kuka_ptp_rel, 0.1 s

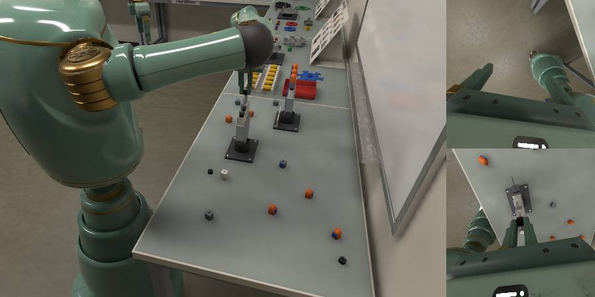R joints 104 17 -102 87 -113 98 -11, 494 -51 238, 2 -2 -100, 77 -64 3, 14. L joints -33 80 59 128 151 -142 87, 293 438 304, 0 0 -100, 0 -100 0, 110. Torso joints 366. Base. Camera 46 -850 711, 33 72 -61, 91 -42 0

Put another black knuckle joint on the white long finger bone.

R: PTP_REL {A1 -1.05, A2 0.09, A3 -0.31, A4 0.23, A5 -0.61, A6 -0.92, A7 0.67}
R: GRIP(0.0)
L: PTP_REL {A1 0.01, A2 0.05, A3 -0.04, A4 -0.01, A5 -0.03, A6 0.06, A7 -0.01}
